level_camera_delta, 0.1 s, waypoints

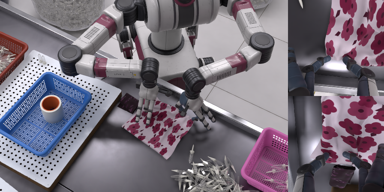R 17 1629 1099, 0 100 -2, -29 -2 -96, 34, tips 0 -27 144, 23 102 129, 0 25 146, -23 102 129. L 184 1629 1038, -1 100 -6, -87 2 50, 30, tips 0 27 144, 23 -101 130, 0 -21 146, -23 -101 130. Camera 1647, 0 82 57, 100 0 0

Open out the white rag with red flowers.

R501502501500500500467t500514496i500492507m500482494r500493506 L502503499499500499472t500488498i500508507m500513496r500508507
